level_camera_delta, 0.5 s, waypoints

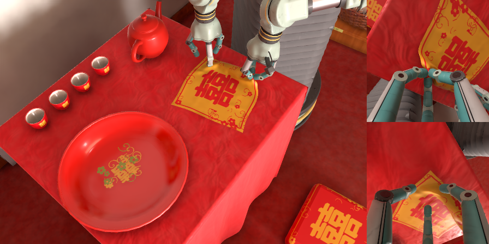R 20 782 777, 2 100 -3, 93 -3 -37, 55, tips 0 -36 146, 31 18 147, -30 18 146. L 157 773 675, -18 98 -2, -84 -17 -51, 1, tips 0 9 143, 7 -3 142, -7 -4 142. Camera 831, -6 83 55, 100 7 0

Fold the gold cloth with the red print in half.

R503523506498500501499t500500500i500500500m500500501 L500500500500500500520t500480487i474514478m527515477
